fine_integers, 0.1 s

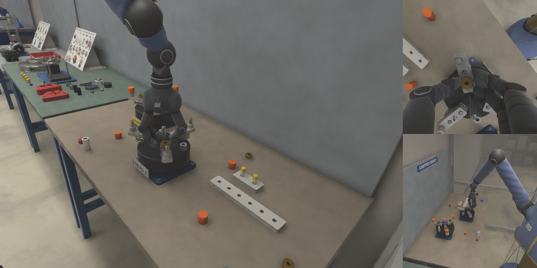R 465 -645 142, 0 1 -100, -27 96 1, 29, tips 0 -31 178, 15 24 177, -15 18 177. Base. Camera -134 -969 540, 83 27 -48, 34 -94 5
46544,-64550,14227,-4316,31092,124,2902,0,-3071,17783,1517,2355,17724,-1517,1808,17747,0,0,0

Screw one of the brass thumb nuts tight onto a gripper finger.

44321,-63463,14312,-5645,30844,26,2510,0,-2629,17617,1517,2336,17719,-1517,1993,17759,3,-5,-3
